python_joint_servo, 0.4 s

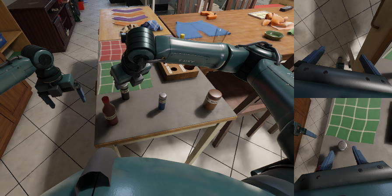R joints 78 31 -76 115 -122 86 -119, 479 -49 857, 47 17 -86, 34 -94 -1, 57. L joints 72 33 -73 78 74 -93 42, 543 195 755, 0 0 -100, 0 -100 0, 110. Torso joints 255. Base. Head -16 48. Camera 105 -22 1181, 64 -18 -74, -27 -96 0
right.servo_j([1.368, 0.548, -1.324, 2.009, -2.131, 1.507, -2.084])
right.gripper.move(0.057)
left.servo_j([1.250, 0.578, -1.270, 1.365, 1.284, -1.632, 0.739])
left.gripper.move(0.110)
torso.move(0.255)
base.move(0.000, 0.000, 0.000)
head.move(-0.276, 0.837)

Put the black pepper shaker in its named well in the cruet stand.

right.servo_j([1.357, 0.541, -1.337, 1.989, -2.147, 1.490, -2.092])
